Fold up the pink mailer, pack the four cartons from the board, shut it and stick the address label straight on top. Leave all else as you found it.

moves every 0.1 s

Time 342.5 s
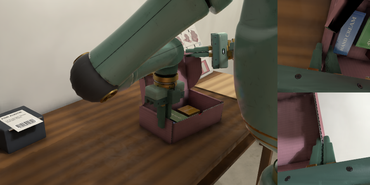C523 R544561482401511511491401512002e666561463 L523605436500600495577503564009e482544374

R499506499508500506500e501501497 L500504499
R498506500509500506500e500501498
R498505499508501505500
R499504499504501503500
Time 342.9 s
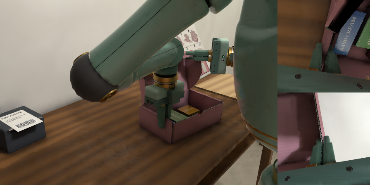C523 R544563482401500512500400500002e666561463 L523605436501600495577503564009e482544374

hold
hold
L500503500500500500521
L500499499
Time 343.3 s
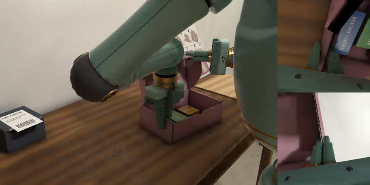C523 R544563482401499512501400499002e667561463 L523606436501600495577503564030e482544374

L499488499500501499500
L498475498
R500501499500500499500 L495472496500501498500
L491477494501502496500
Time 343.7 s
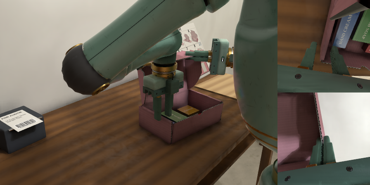C523 R544563482401500512500400499002e666561463 L521596434503600495578501563030e479541374

L485483491502501493500
L481489488503501490505
L478493488504501489500
L476496489505501488507
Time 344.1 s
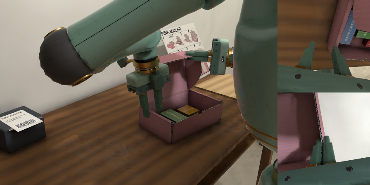C523 R544563482401500512500400499002e666561463 L513592430517599500578487561039e474531362

L475498492504501488500
L474500497504501488504
R504500494 L475501504502501488500
R508499489 L476502510501502489504
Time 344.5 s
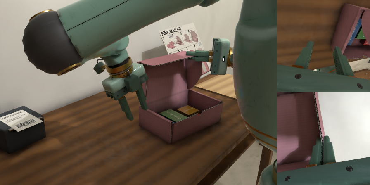C523 R545563481401500512500400499002e667561462 L503591430534594504575471559047e471524354

R511499485 L477502516500503489500
R512500483 L478504518499503490505
R512501483 L480505521498503491500
R512502483 L483506523498503491504
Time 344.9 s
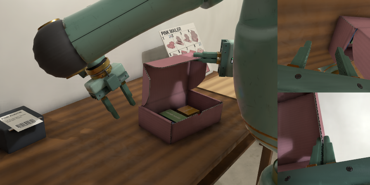C523 R549562475401500512500400499002e672563455 L495592436546589501573462557052e472528362

R512503484 L487507525498503492500
R511504486 L491508526497503493504
R507503491 L495508528496503494500
L497507528496503495500
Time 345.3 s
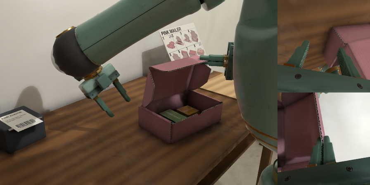C523 R553563470401500512500400499002e676562450 L491595449557582494570455555060e474534378

L498505519498502497500
hold
hold
hold
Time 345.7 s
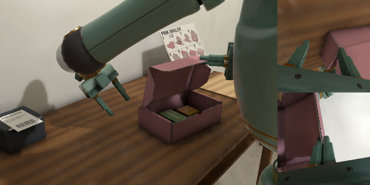C523 R554563470401500512500400499002e676562450 L490596452558581492570455555060e476535386

hold
hold
R501501498
R503502496
R504502495
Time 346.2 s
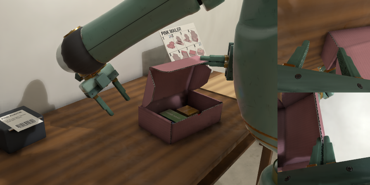C523 R554563469401500512500400499002e677562450 L490596452558581492570455555060e476535386

R503502495
R503502495
R503502495
R504502495
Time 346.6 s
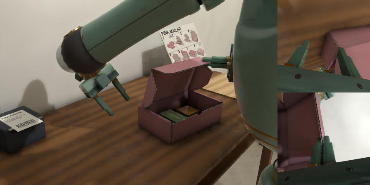C523 R555564467401500512500400499002e678562448 L490596452558581492570455555060e476535386

R504503494
R504504494
R504504495
R505505494
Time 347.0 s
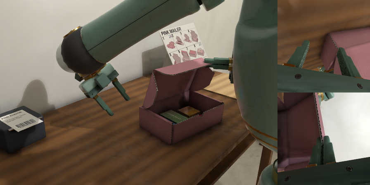C523 R556564465401499513501400499002e679562447 L490596452558581492570455555060e476535386

R505505494
R505506494
R505506494
R505506494
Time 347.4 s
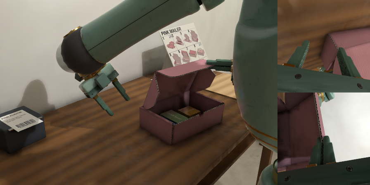C523 R558565464401498513501400498002e680562445 L490596452558581492570455555060e476535386

R505507494
R504507495
R500500500500500500500
hold
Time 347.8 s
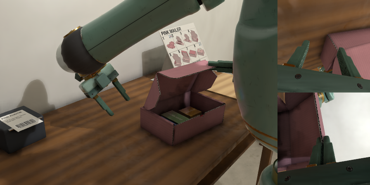C523 R559566463401497513502400498002e681562445 L490596452558581492570455555060e476535386

hold
hold
hold
hold
L505492497496495497500
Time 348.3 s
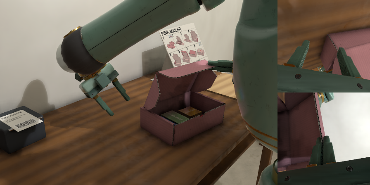C523 R559565463401498513502400498002e681562445 L491596452559581492570455556060e476535386

L511485495492490494500
L513481494491488493500
L513481494491488493500
L513481494491488493500
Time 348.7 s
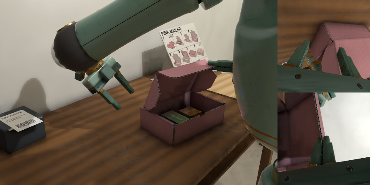C523 R558565463401498513502400498002e681562445 L496588450567574493554457572060e474532382

L513481495491488493504
L513481495490488493500
L512481494490488493500
L513481495491488492500
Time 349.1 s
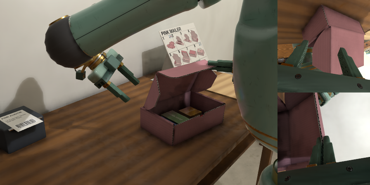C523 R558565463401498513502400498002e681562445 L501580448575566496536464586064e472529378

L513482495491488492500
L513484495492489493500
L514488496493490494495
L516495497495493496500
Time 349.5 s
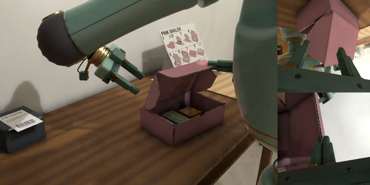C523 R558565463401498513502400498002e681562445 L506575447581559501519472594059e470526373

L518502499496496497497
L520509500498498498500
L519512501499499499495
L514509500
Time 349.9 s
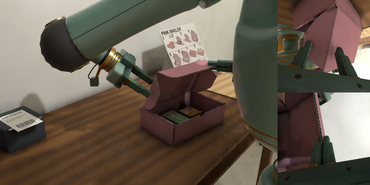C523 R558565463401498513502400498002e681562445 L514578447582558502516474595051e471529372

L508504499
hold
hold
L500500500
hold
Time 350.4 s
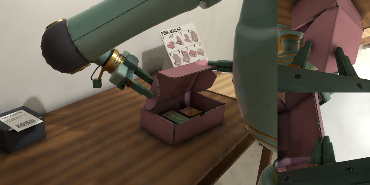C523 R559565463401498513502400498002e681562445 L515579447582558502516474595051e472529372

R500500500499500499515
R500499500499500499514
R502498500500500500500
R510498498
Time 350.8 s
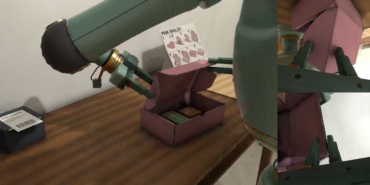C523 R559565463401498513501400498016e681562444 L515579447582558502516474595051e472529372

R520498497
R524500498500499499500
R523501500499499498495
R520504504499497495500
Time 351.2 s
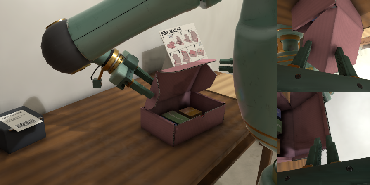C523 R567565462401500512500400499011e690556445 L515579447582558502516474595051e472529372

R517506507499495492497
R513509510499494490500
R509510513498493489500
R504511515498493488500
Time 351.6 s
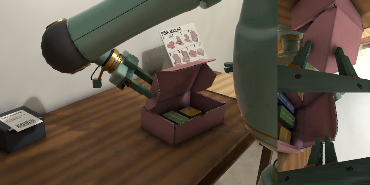C523 R573569467401516502484401500007e695548458 L515579447582558502516474595051e472529372

R500512517498494489493
R496512517499494490500
R493512518499495491500
R490512517499495491500
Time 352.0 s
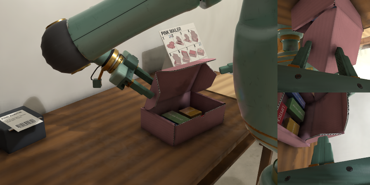C523 R571574475404529494471404501000e691540474 L515579447582558502516474595051e472529372

R489513515499495491500
R487513511499495491500
R487513507499495491500
R491508503
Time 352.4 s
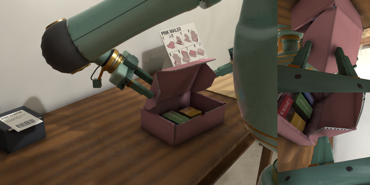C523 R565579479409540487460409500000e681533488 L515579447582558502516474595051e472529372

hold
hold
hold
hold
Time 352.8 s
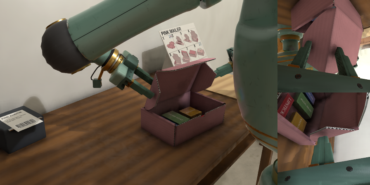C523 R565579479410541487459409500000e680533489 L515579447582558502516474595051e472529372

L500500500500500500497
R499500497500500499500 L501500500501496499507
R498500495500499499500 L502500500501493497500
R497501494500499499500 L502499500502491496500
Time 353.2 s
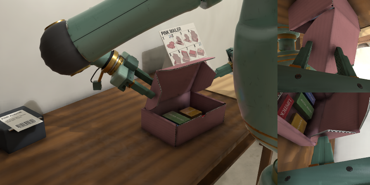C523 R564579478410541486458409499000e679533489 L515579447583555508509473596048e472530369

R497501495500499498500 L502499501502490496500
R497501495e498506497 L502500501502490496500
R497501495500499498500e497505498 L502500501502490496503
R497501494500499498500e496504499 L502500501503490497496
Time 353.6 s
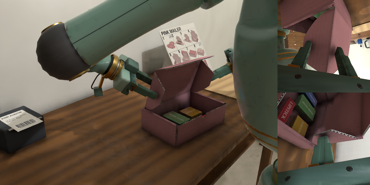C523 R563580476411544485455410499000e678535488 L515579448584550522493470595051e472530364

R496500495e496503500 L503500501503490497500
R496501495499499499500e496504499 L503500500503490497500
R498502496499498498500e496500502 L503501499504494499500
R501503496499498496500e496496504 L503502498505498502500
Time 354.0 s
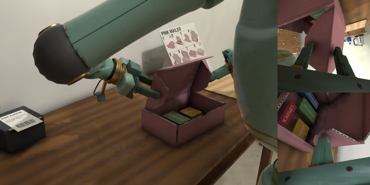C523 R562580475413546483453412499000e676536488 L516579448582547533483465592044e473529358

R503504497500498496500 L503503497506500504500
R503505496500498496500 L503504496506500504500
R503505496499497496500 L503504496506500505500
R502504496499497496500 L503504496505500505500
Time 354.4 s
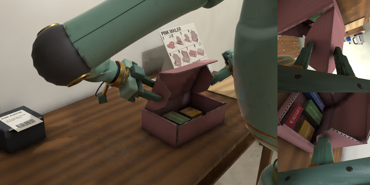C523 R563582473416551480449414498000e675534490 L517580447579549537484457589044e474529354

R502504497500498496500 L503503496505500504500
R502505497500498496500 L503504496505500504500
R503505497499498496500 L503504496505500505500
R502505498499498496500 L503504497505500505500
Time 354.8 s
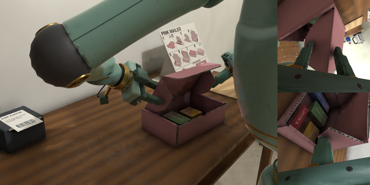C523 R564584472420556477443418497000e673532492 L518582445575551542488448585044e474528351

R502506497499498496500 L503504497506500504500
R502505498500498496500 L503504497506500504500
R502505498500498497500 L502505497505500504500
R502505498500498497500 L502505497505501505500
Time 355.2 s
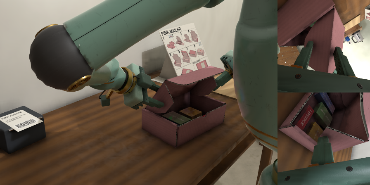C523 R564586471424560474439421496000e671531494 L519583444572551546491441580044e475528348

R502506498499498497500 L502505497505501505500
R501506497499498497500 L502505497505500504500
R501505498500498497500 L502505497505500504500
R501505498500498496500 L502505497505500504500
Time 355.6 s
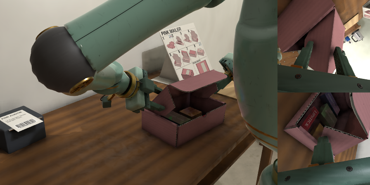C523 R565589471428563472436424495000e669530495 L520585443569552550495434575044e476528346

R501504499 L502504498503500503500
L501502499501500502500
hold
hold
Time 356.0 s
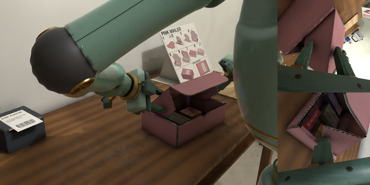C523 R565590470429564471435425494000e668529496 L521586443568552551496432574044e477528345

R507492503500500499500
R514484505500499498514
R516479504500498497508
R513477501500498496511
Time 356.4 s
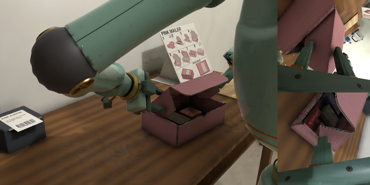C523 R569584472431566470433426493000e672524497 L521586443568552551496432574044e477528345

R510475498501498496500
R508474496501498496520
R504474493500498495500
R500475489500498495512
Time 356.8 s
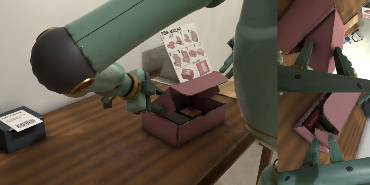C523 R572572470437571469428431491030e675517499 L521586443568552551496433574044e477528345

R496477486500498495500
R494480484500498496509
R491482483500498497500
R488485482500499498508
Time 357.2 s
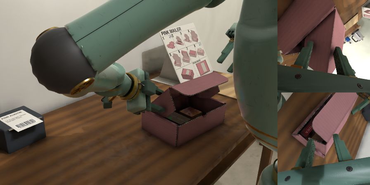C523 R569564463441574468425435489047e669514502 L521586443568552551496433574044e477528345

R485488480500499498500
R483491479500499499507
R482493478
R481495478500500500508
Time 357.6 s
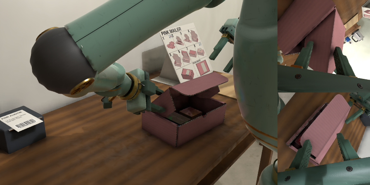C523 R562561455442575468424436488062e658515504 L521586443568552551496433574044e477528345

R481496478
R481496479500500500506
R481496479
R480498479
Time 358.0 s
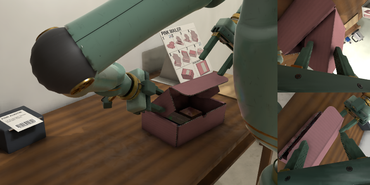C523 R554559446443575468423437488068e645518504 L521586443568552551496433574044e477528345

R480502480
R480505481
R480507481
R481508483500500500505
